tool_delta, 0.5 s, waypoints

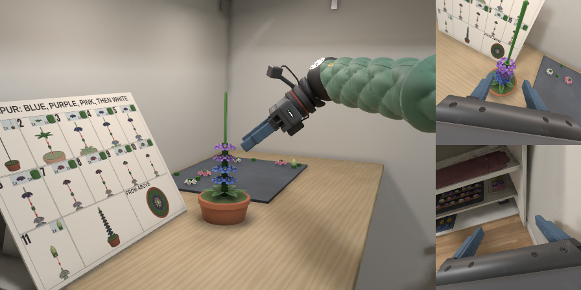R 703 516 1229, -74 54 40, 47 0 88, 110. L 67 152 874, -76 64 8, 10 -1 99, 62. Base. Camera 1082, 0 18 98, 100 -1 0

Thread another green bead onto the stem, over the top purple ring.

R499501501500500500500 L490571505501500500466 B500500500
